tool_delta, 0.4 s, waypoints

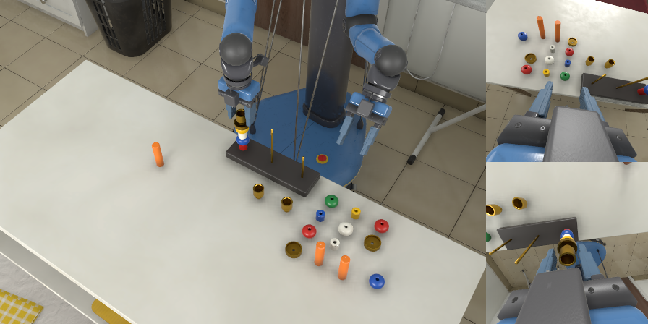R -48 1062 1002, 1 100 0, -85 1 53, 45. L 229 1068 899, -40 71 -58, -82 0 57, 54. Camera 1217, -3 78 62, 100 4 0

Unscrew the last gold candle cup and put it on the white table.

R500500500500500500490 L500500500500500500500
